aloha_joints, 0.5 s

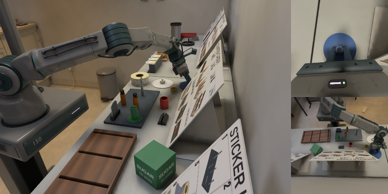R joints -28 75 57 61 -87 59 -107, 566 559 780, 44 14 -89, 31 -95 0, 24. Torso joints 451. Camera 745 -404 1235, -37 80 -48, 92 38 -6
[-0.490, 1.308, 0.989, 1.068, -1.518, 1.033, -1.864, 0.22, 0.451]

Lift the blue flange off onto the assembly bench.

[-0.491, 1.308, 0.989, 1.066, -1.517, 1.034, -1.865, 0.42, 0.451]
